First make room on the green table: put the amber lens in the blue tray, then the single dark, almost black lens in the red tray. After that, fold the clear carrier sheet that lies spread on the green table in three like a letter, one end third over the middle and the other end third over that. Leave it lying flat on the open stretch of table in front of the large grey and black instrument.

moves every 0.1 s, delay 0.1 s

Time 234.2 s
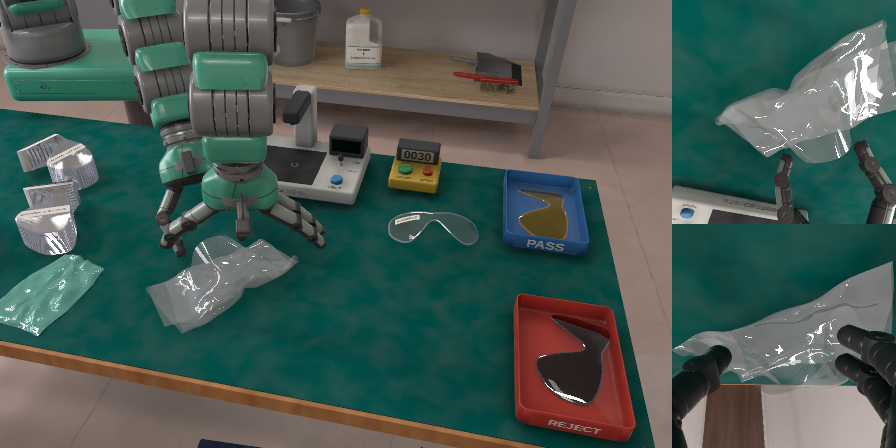C537 R450644428526581447594490531082t500450646i512549647m488549647e415539500 L469632408495598518401497487126t500602625i512398629m488398629e467543454

R493494512501494500500t500482500i500518500m500518500 L525501515496501496500
R497494510502489501500t500485500i500518499m500518499 L526503516497502496500
R499496508504485501500t500482496i500518495m500518495 L526502515497502497500
R502497507504483501500t500483493i500518491m500518491 L525502514497501497500
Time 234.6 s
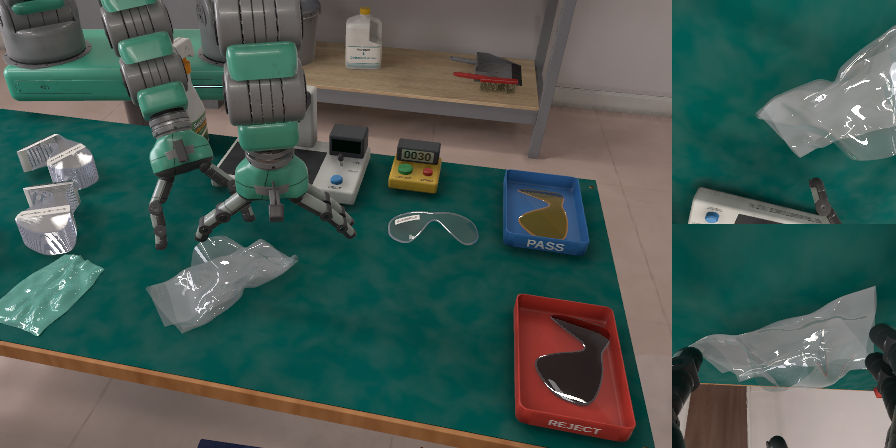C537 R448642433531582452590490542126t500428646i512572647m488572647e408534497 L479633414500599514401501489126t500602625i512398629m488398629e469536460

R504497505504482500500t500481489i500518489m500518489 L524502514497501496500
R504497504504481500500t500480486i500520488m500520488 L524503515497502496500
R504498504504481500500t500482485i500518488m500518488 L520507513496505496500
R504498503504481501500t500489490i500512492m500512492 L515513513496508496500
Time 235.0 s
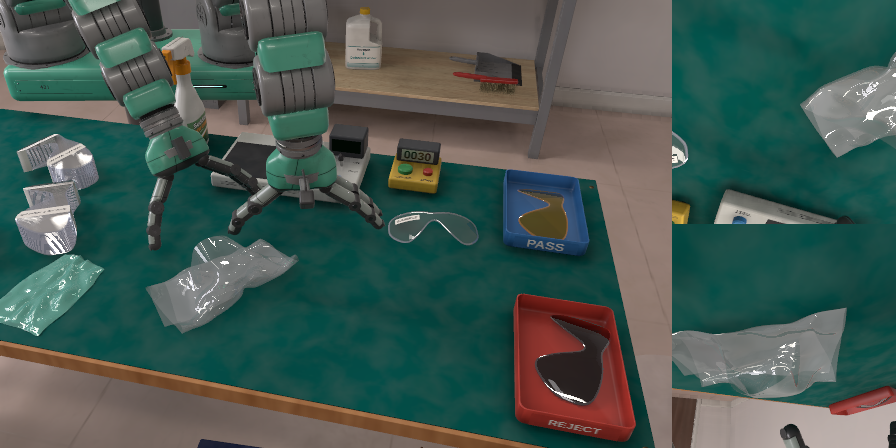C537 R450641436541585466577487563126t500405633i512594635m488594635e394532487 L490634420504600509400505492126t500602625i512398629m488398629e471532465

R504499500504481501500 L508516509495510495500
R503502498504481502500 L502516507495510496500
R502505496503482503500 L499513504496508497500
R502507495503483504500 L499510502498506497500
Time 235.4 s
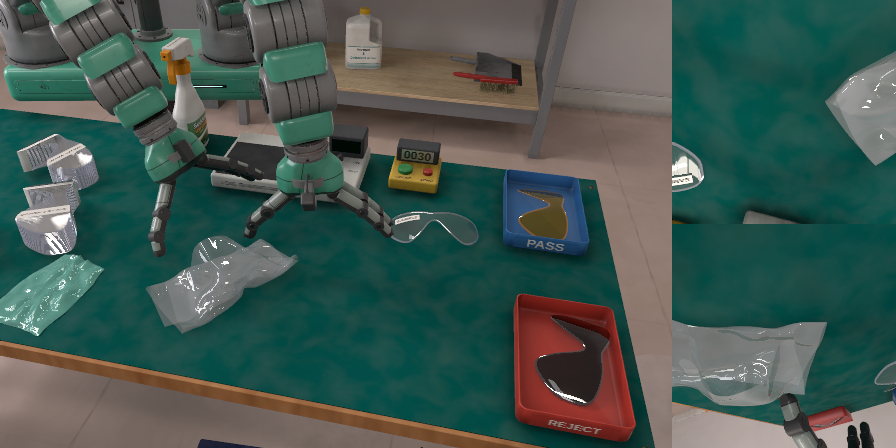C537 R452641436546587483557485581126t500398626i512603628m488602628e386536479 L493641424510599501401510505126t500602625i512398629m488398629e468531469

R502506495502486504500 L499505501499504498500
R501505497502490503500
R501501498501495502500
L500501501
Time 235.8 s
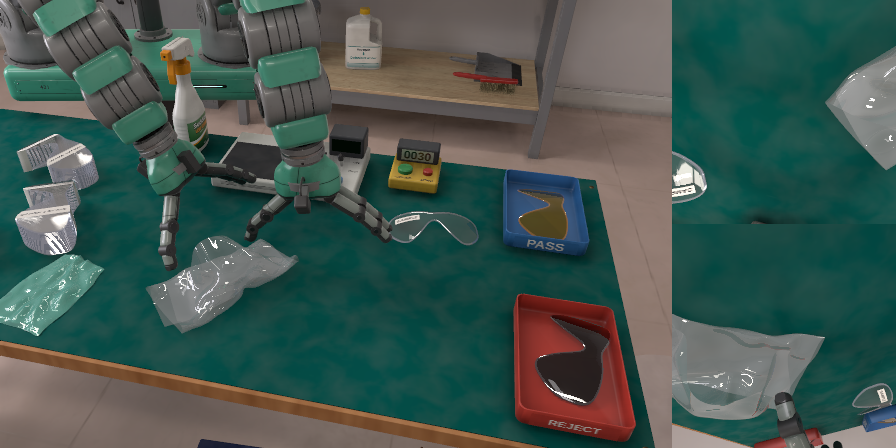C537 R452643435544590495542485590126t500398626i512603628m488603628e388541475 L492643424513599499401513509126t500602625i512398629m488398629e466532469

R501500500499500500500
hold
R500501500 L500502500
R500506499 L499508500
